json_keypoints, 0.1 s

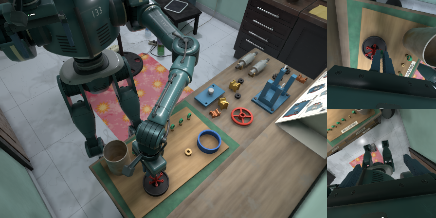R 246 -109 420, 0 0 -100, 0 -100 0, 110. L 572 34 112, 2 -10 -99, -98 -22 0, 8. Base. Camera 842 -41 808, -54 26 -80, 43 90 1
{"right": {"points": [245.6, -108.8, 539.9, 245.5, -43.7, 419.9, 245.5, -173.7, 419.9]}, "left": {"points": [569.5, 46.8, 230.9, 558.6, 31.4, 111.6, 586.0, 37.5, 111.6]}, "base": [0.0, 0.0, 0.000]}

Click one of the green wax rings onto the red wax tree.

{"left": {"points": [569.6, 46.8, 225.3, 559.3, 31.7, 105.9, 585.5, 37.5, 105.9]}, "base": [-0.2, 0.2, 0.000]}
